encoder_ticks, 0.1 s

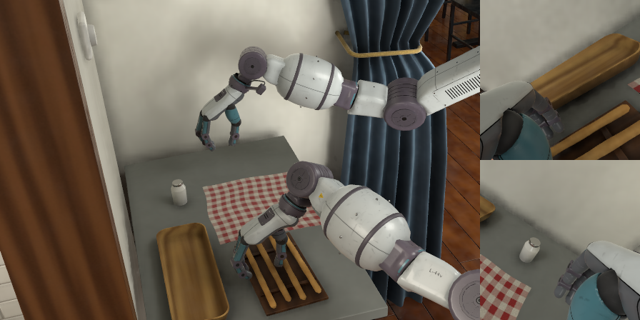R joints 63 18 -7 66 30 -77 -16, 921 -329 968, 0 0 -100, 96 27 0, 39, tips 22 28 153, 30 88 155, 6 88 154. L joints 58 27 -50 95 14 -88 65, 784 125 890, 2 1 -100, -93 -36 -2, 60, tips 21 -18 153, 30 -99 155, 6 -99 155. Torso joints 525. Base. Camera 653 1311 1912, 11 -85 -52, -99 -8 -9
2767,2258,1970,2802,2385,1172,1862,39,22,28,153,30,88,155,6,88,154,2713,2354,1483,3128,2202,1044,2789,60,21,-18,153,30,-99,155,6,-99,155,525,0,0,2048

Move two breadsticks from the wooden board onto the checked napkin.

2767,2258,1970,2802,2385,1172,1862,39,22,29,153,30,88,154,6,89,154,2712,2353,1482,3124,2199,1049,2789,60,21,-18,153,30,-99,154,6,-98,155,525,0,0,2048
